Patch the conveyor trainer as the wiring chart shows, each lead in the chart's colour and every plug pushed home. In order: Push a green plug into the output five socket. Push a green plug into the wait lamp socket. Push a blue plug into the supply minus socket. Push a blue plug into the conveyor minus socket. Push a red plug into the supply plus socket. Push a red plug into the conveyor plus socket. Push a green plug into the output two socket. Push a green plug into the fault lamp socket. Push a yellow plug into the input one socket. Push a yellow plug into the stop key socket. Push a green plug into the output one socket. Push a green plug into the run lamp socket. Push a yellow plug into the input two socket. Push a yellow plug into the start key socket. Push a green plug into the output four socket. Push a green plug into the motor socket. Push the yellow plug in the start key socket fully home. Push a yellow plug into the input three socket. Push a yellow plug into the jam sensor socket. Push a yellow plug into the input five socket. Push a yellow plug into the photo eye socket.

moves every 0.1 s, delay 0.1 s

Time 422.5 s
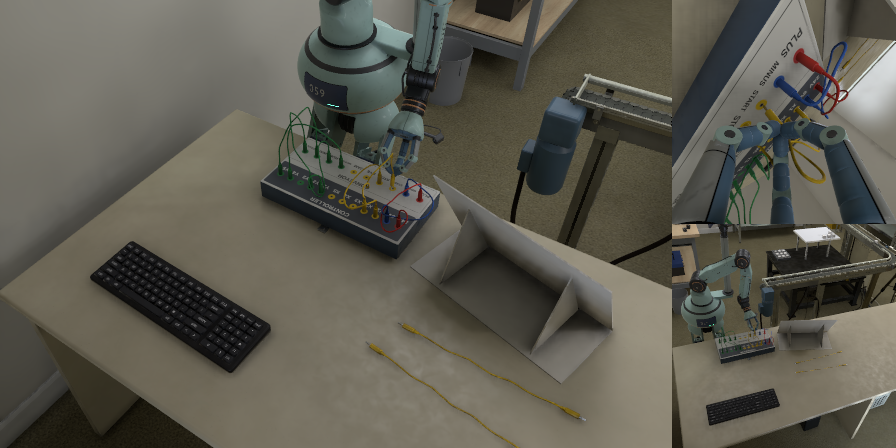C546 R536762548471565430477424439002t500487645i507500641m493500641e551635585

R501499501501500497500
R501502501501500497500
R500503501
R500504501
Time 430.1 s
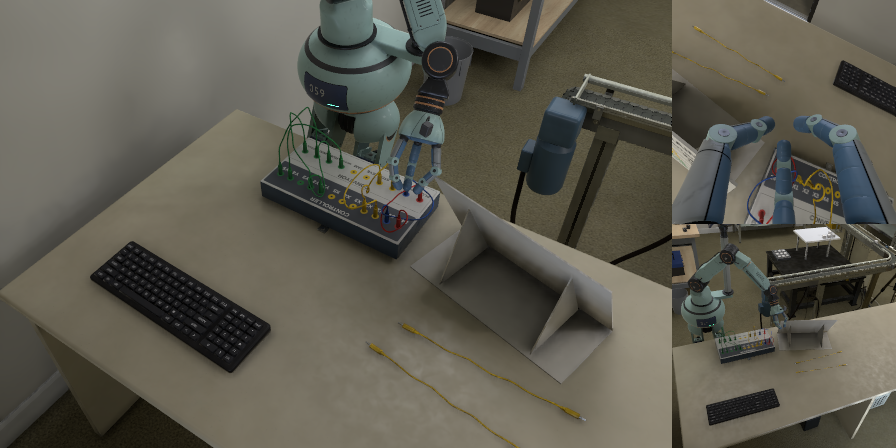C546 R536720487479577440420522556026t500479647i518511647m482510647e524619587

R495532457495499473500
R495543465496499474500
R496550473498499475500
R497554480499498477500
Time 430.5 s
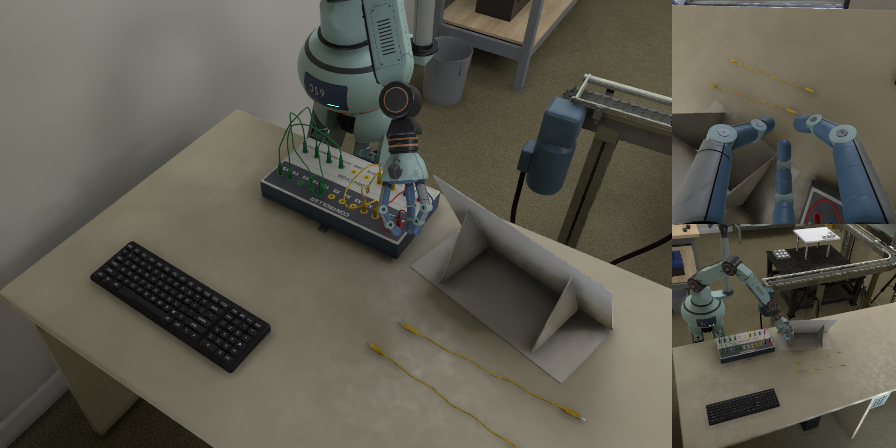C546 R535733468509574434436555553026t500479647i518511647m482510647e516632574

R497556484500498478500
R497557486500498480500
R497557487499499482500
R498550489498499486500
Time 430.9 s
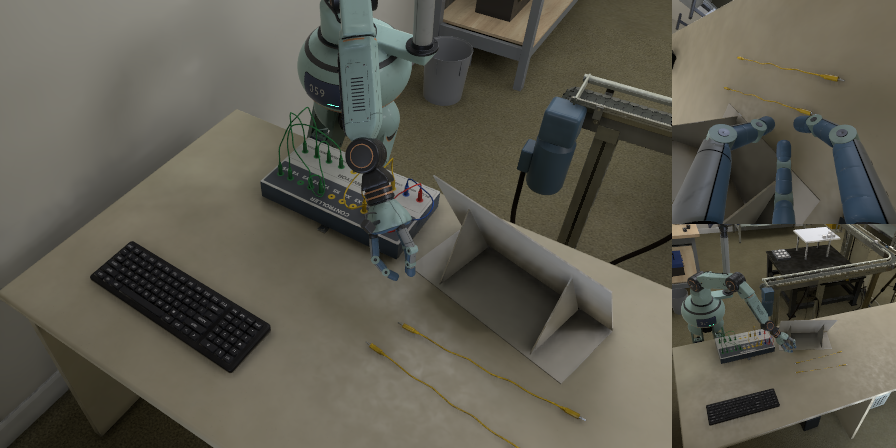C546 R534757460533568434456573553026t500479647i518511647m482510647e508654562

R499542492498499491500
R500531495499499495500
R501521497
R500512498
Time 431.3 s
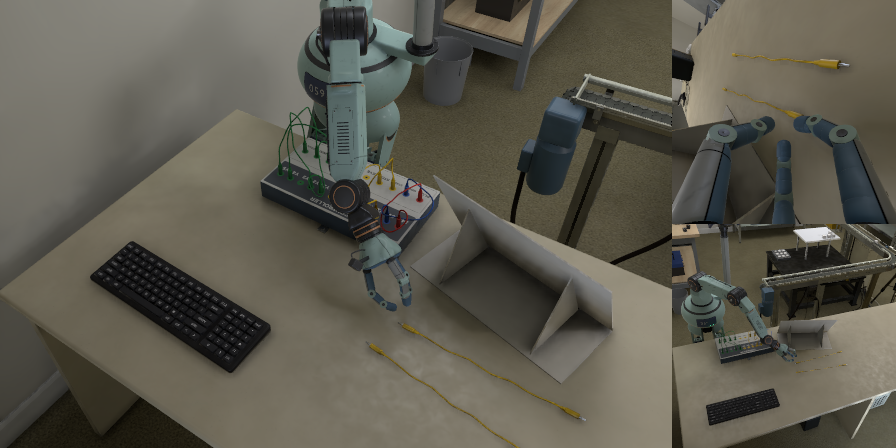C546 R534774456543561434467579551026t500479647i518511647m482510647e504675558

R500505500
hold
hold
R502501496499496500500
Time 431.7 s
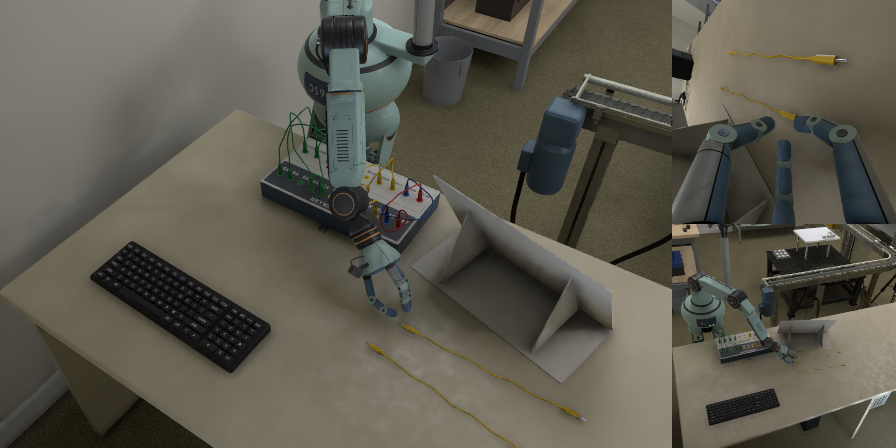C546 R534777455544561434467580551026t500479647i518511647m482510647e504678557

R505503491499492500500
R507506486499488500500
R508508484500487499500
R509511487500491500500
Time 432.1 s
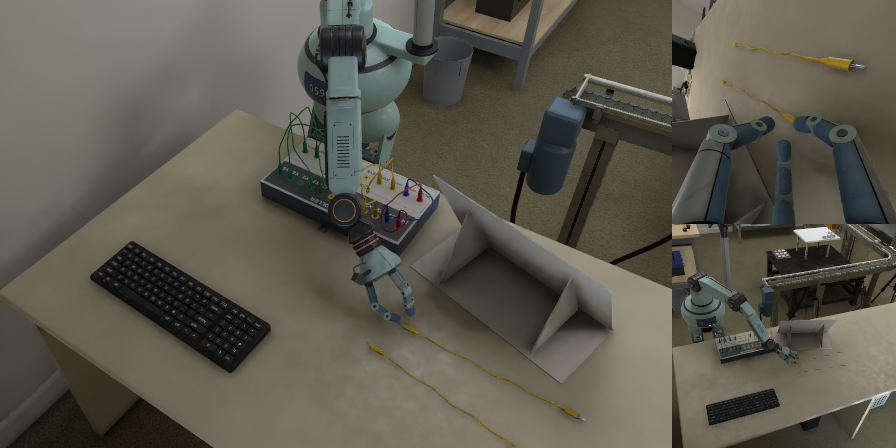C546 R536778452551560438462580546026t500479647i518511647m482510647e504686557

R509512490500496500500
R506511494
R502511498
R500509499
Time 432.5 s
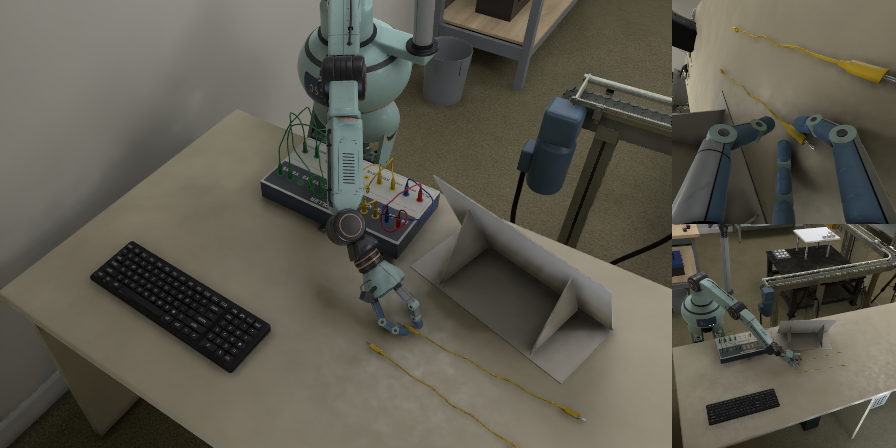C546 R539783448556560443458580543025t500479647i518510647m482510647e504704559

R501511500
R501512500m500504501
R501513501i502507503
R502511501i504508503m498507502
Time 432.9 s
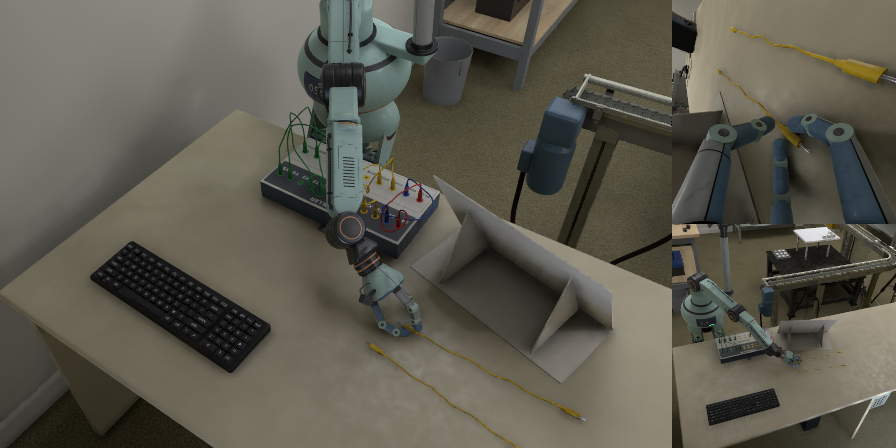C546 R539785447556560443458580543021t500479647i516503644m482503645e505709560

Ri505510504m498509503
Ri507511504m498511503
Ri507513505m498513504
Ri491503501m512502501
Ri481496489m519497492
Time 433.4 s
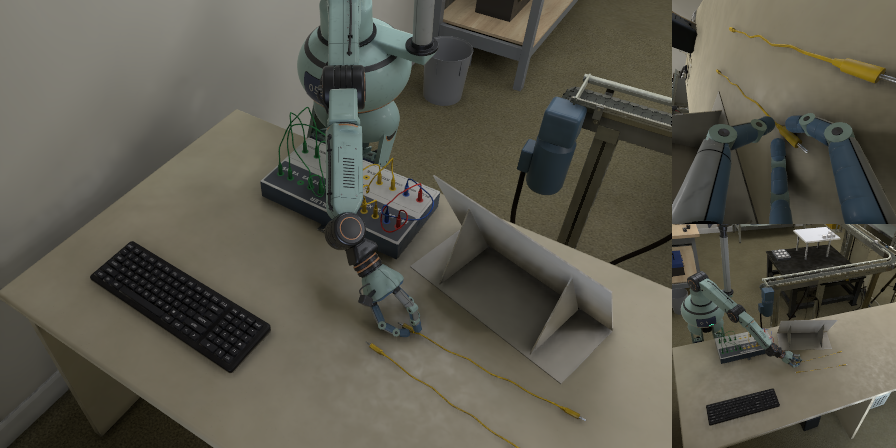C546 R539785447556560442458580543020t500479647i515502644m482502644e505711561

Ri481496489
Ri488500493m510502495
Ri488503495m510505497
Ri489504496m509506499
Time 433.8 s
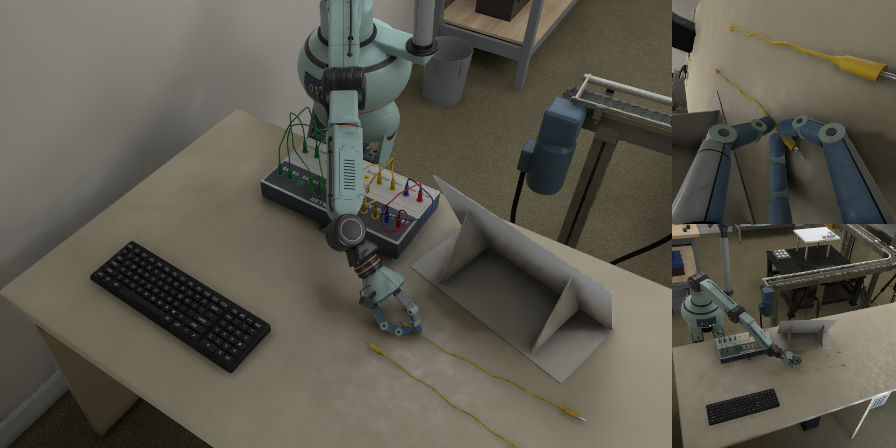C546 R539787447556560443458580543012t500479647i509496640m490496641e505712561

hold
hold
hold
hold
R501491500
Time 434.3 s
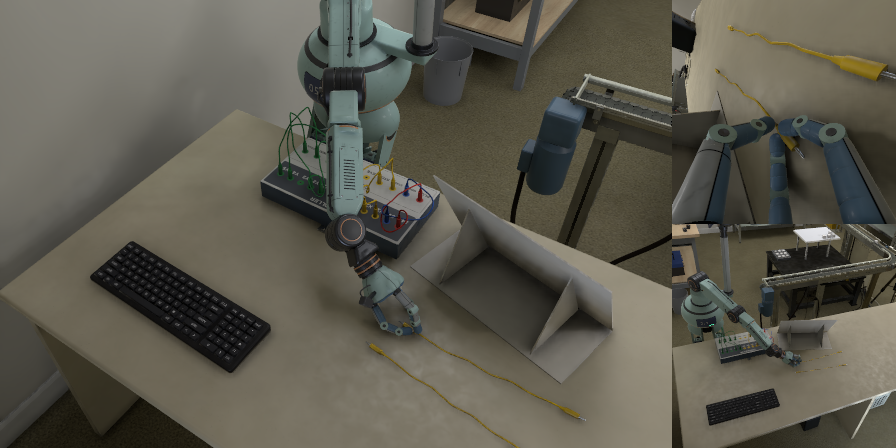C546 R539787447556560443458580543012t500479647i509496640m490497642e505712561

R499477502
R489471509500499500500i488500494m511501496
R478476520500497500500i486496492m514497494
R468485530500496500500i485496491m515497493
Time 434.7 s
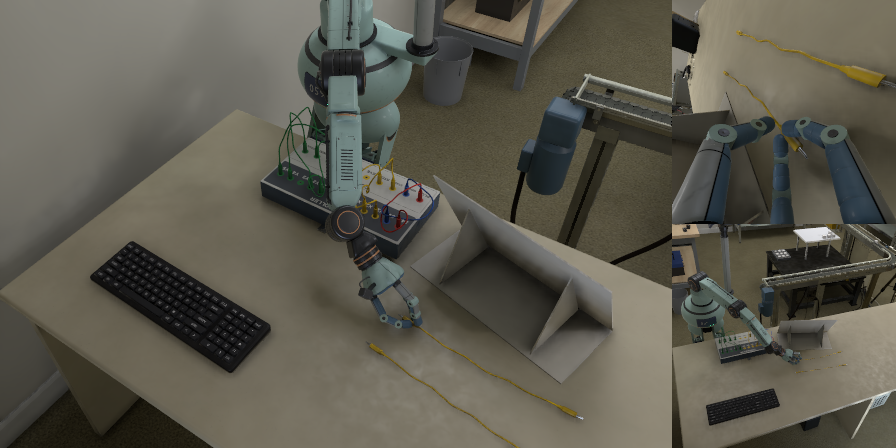C546 R537779449556560443458580543011t500479647i509501642m489501644e503696558

R461493536500496500500i484496490m516497492
R457497538501495500500i483496490
R457498538501494500500m515498493
R457498538501494500500
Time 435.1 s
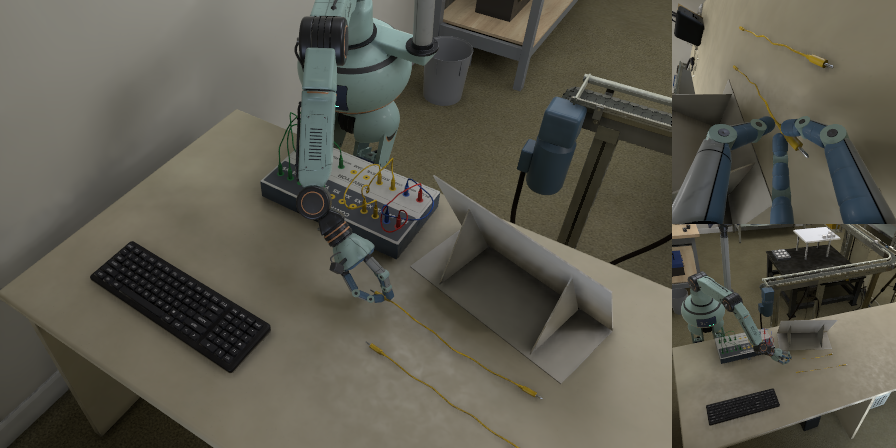C546 R522775463559560446455580540010t500479647i510500642m491500644e492677559

R458499538500494500500
R457499539500494500500
R457499539501493500500
R457499539501493500500
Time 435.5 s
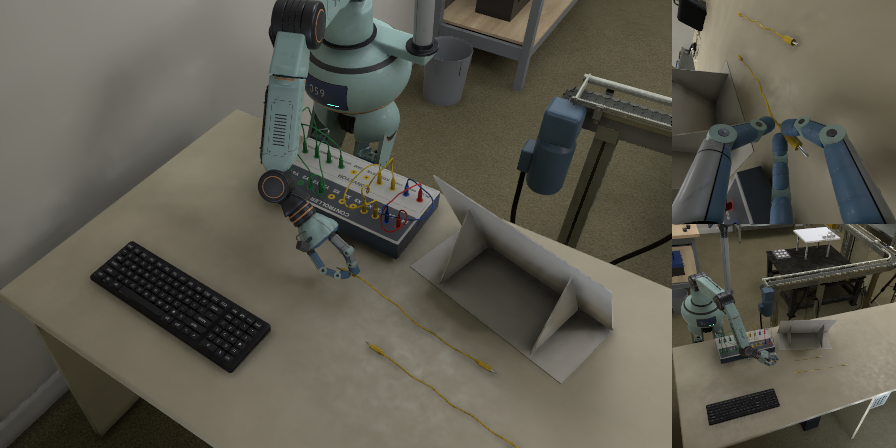C546 R504774480563560450452580536010t500479647i510499642m491500644e478670563

R457499538501493500500
R457499538500493500500
R457499538500493500500
R457499538501494499500
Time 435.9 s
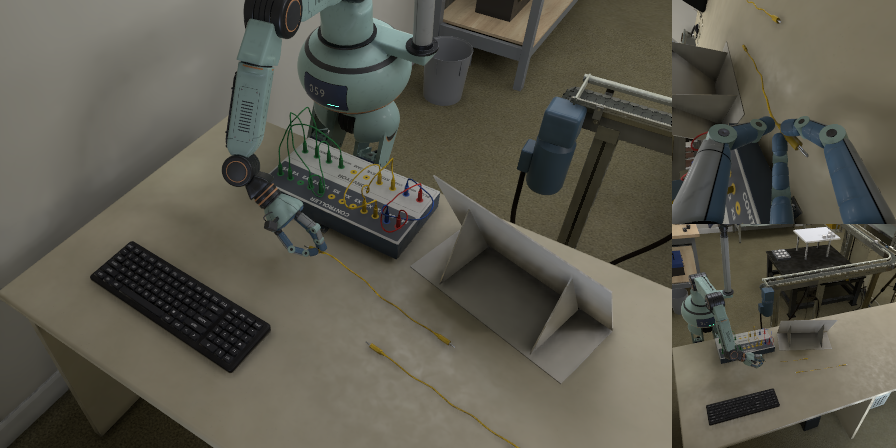C546 R485773496567560457449580531010t500479647i510499642m491500644e465666569

R457499539501494499500
R457499539501494500500
R457499538500494500500
R457502538500495500500
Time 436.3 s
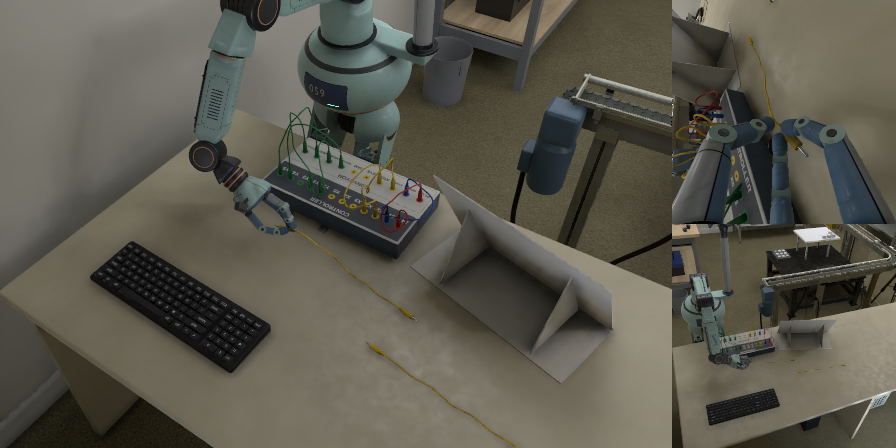C546 R467773513571560463447580527010t500479647i510499642m491500644e452665577

R460508537501496500500
R472518526501497500500
R485526514500498500500
R494526506
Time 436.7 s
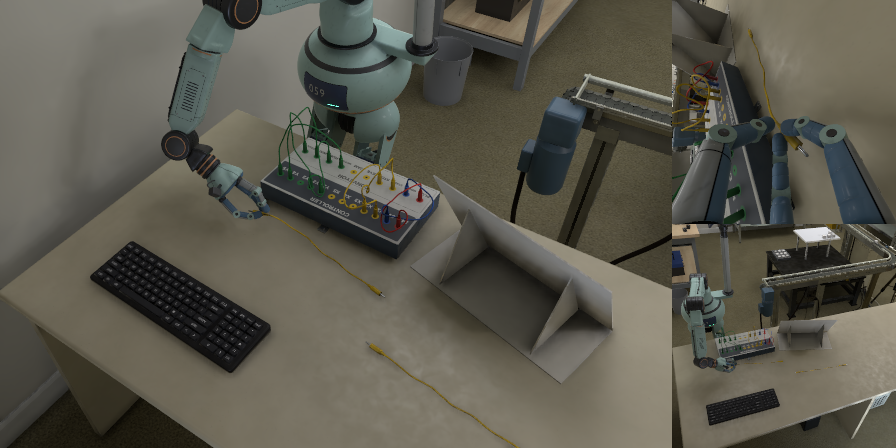C546 R451778528573560467445580524010t500479647i510499642m491500644e441673585

R498519502
R500511500
hold
hold
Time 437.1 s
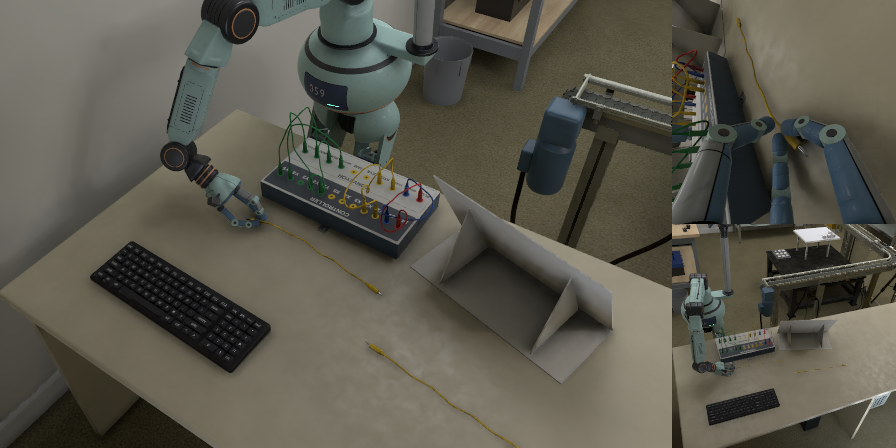C546 R450785529573560468445580524010t500479647i510499642m491500644e440678584

hold
Ri491498495m508499497
Ri499500500m501500500
Rt500498500i502501500m498501500
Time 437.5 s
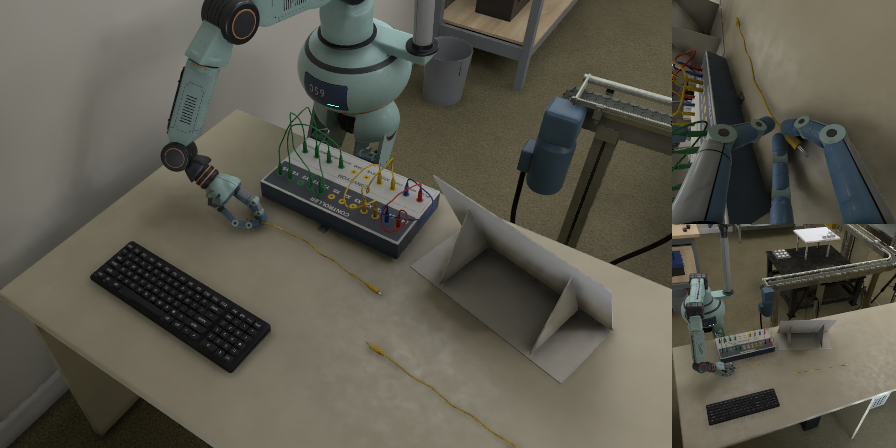C546 R450785529573560468445580524011t500479647i510499642m490500644e440678584

Rt500495500i504503500m497502500
Rt500493500i511509503m487509502
Rt500496500i511511504m488511502
Ri509510504m491510502
